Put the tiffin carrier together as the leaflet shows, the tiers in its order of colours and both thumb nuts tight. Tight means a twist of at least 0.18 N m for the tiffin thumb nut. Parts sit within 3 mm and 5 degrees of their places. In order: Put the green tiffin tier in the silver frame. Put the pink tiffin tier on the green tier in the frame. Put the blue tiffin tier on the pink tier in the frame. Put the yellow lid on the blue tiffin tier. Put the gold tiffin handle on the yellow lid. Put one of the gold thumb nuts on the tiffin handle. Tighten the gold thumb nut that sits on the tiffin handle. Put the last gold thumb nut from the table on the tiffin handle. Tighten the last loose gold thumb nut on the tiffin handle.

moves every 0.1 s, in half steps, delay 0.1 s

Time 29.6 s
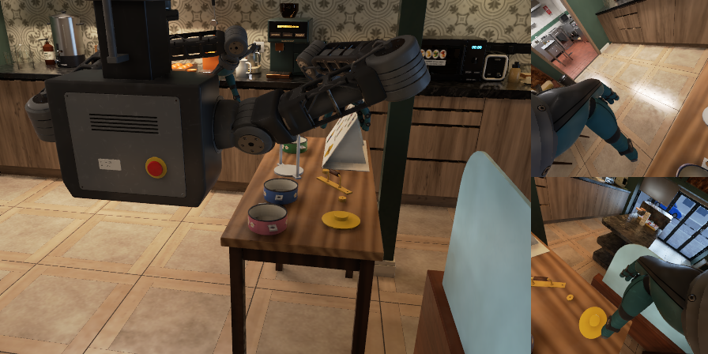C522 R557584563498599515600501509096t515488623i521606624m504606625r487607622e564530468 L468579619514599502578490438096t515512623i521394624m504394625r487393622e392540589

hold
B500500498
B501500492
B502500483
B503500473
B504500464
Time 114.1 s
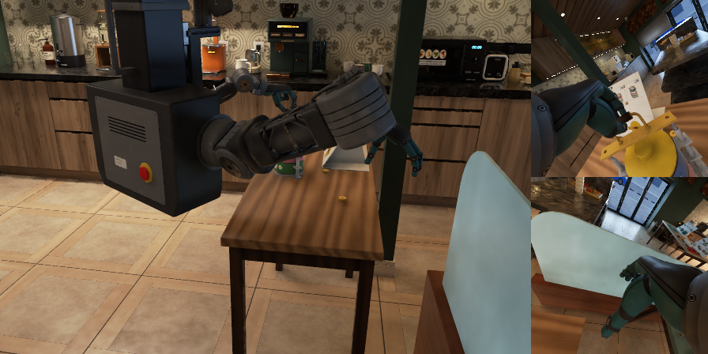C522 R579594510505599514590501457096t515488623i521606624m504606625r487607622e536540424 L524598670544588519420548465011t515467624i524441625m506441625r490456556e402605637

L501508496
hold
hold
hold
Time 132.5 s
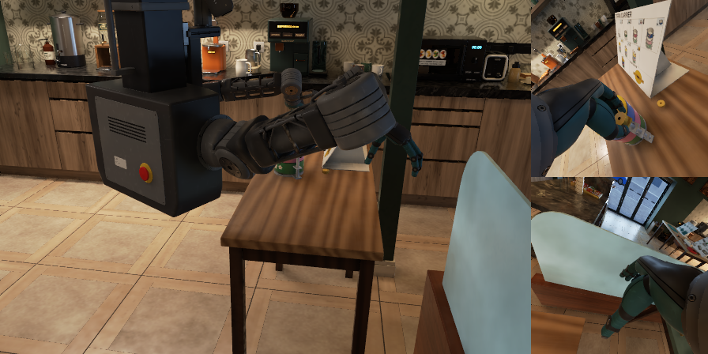C522 R579594510505599514590501457096t515488623i521606624m504606625r487607622e536540424 L533613652499600501474501403022t515472624i524436625m507435624r490459564e435577633

L500500500498588500500t501491498r500500497
L498500500498608500500t501490498m500505499e426514531
L498500500498610500500t500489498i500505499r500500497
L498500502500606498500r500500497e458504515
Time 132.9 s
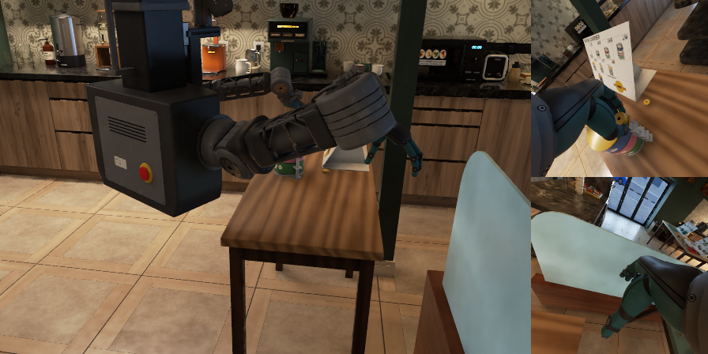C522 R579594510505599514590501457096t515488623i521606624m504606625r487607622e536540424 L532613652499600500419500442021t516471624i523436625m507435625r490459561e423580638

L500500502498602498500t499490497
L500500502498598500500r500499497
L500500502498596500500
L502500500498596500500
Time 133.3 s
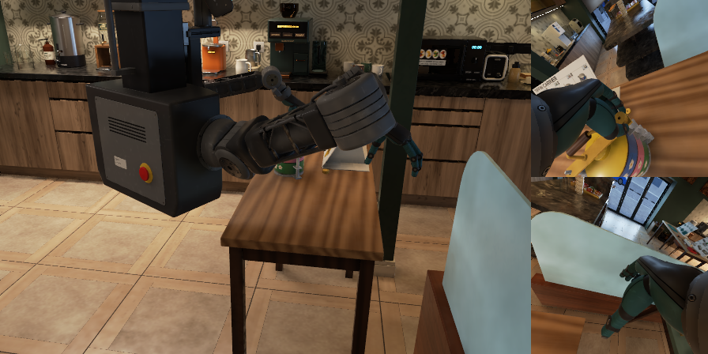C522 R579594510505599514590501457096t515488623i521606624m504606625r487607622e536540424 L532613652500600500400500499020t516471624i524436625m507435625r490459558e423582638

L502500500498592500500t498490497m499506498r500499499
L502498500500586500500
L502498500500572500500e579466458
L502498500500542500500
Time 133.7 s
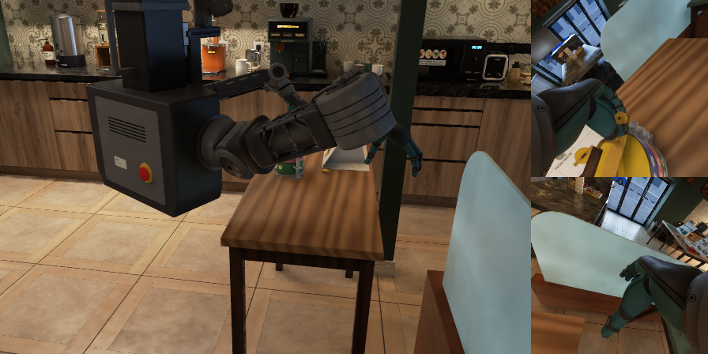C522 R579594510505599514590501457096t515488623i521606624m504606625r487607622e536540424 L532613653500600500421500561020t516471624i524437625m506436625r490458556e437580631

hold
hold
L500494500500494500500t498491498i499504499m500504499
L500490500500484500500t499496499i500501499m500502499
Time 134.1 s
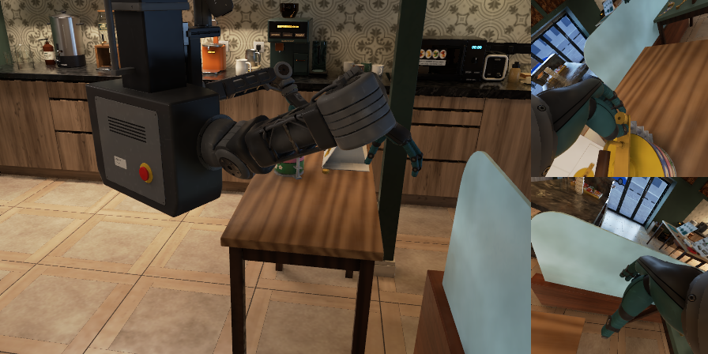C522 R579594510505599514590501457096t515488623i521606624m504606625r487607622e536540424 L532613653500600500424500565020t515471624i524437625m506436625r490458556e439578630

L500490500500456500500t500501500i500499500m500499500
L500494502500428500500t501503500i500497500m500498500
L498500502500410500500t501504500i500495500m500495500e416504539
L498502500500408500500t501504500
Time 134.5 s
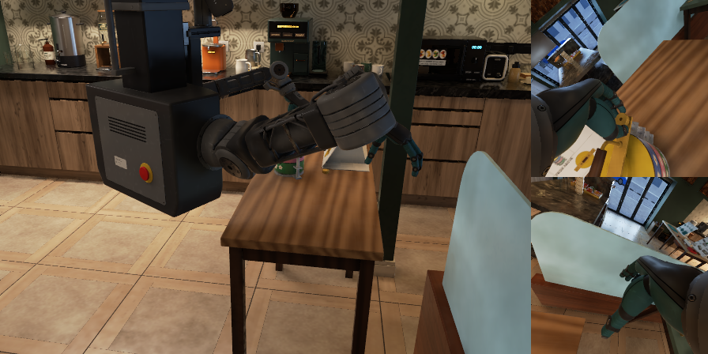C522 R579594510505599514590501457096t515488623i521606624m504606625r487607622e536540424 L532612653500600500406500535025t515474624i524434625m506434625r490458556e426581637

L498500498500408500500t500502500
L500502498500408498500t500501500i500498500m500498500r500501504e476496509
L500502498500406498500r500501505e498516500
L500502498498402500500i499498500r500501505
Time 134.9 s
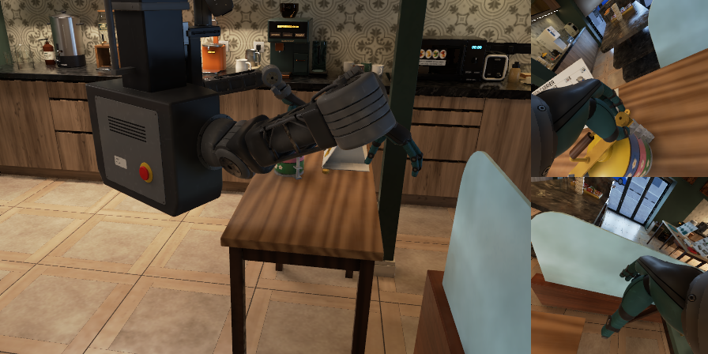C522 R579594510505599514590501457096t515488623i521606624m504606625r487607622e536540424 L532612652500600501404500472031t516476624i524430625m506430625r490458558e420580639

L502498498500392500500t500501500r500501505
L502498500500386500500r500501505
L502500500502382500500e577478466
L500500502502406500500
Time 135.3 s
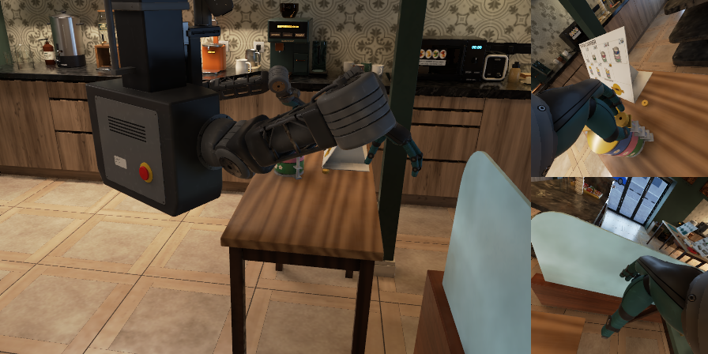C522 R579594510505599514590501457096t515488623i521606624m504606625r487607622e536540424 L532612652500600500458500409033t515477624i523429625m506429625r490460565e431578635

L500498500502450500500
hold
L500500500
hold
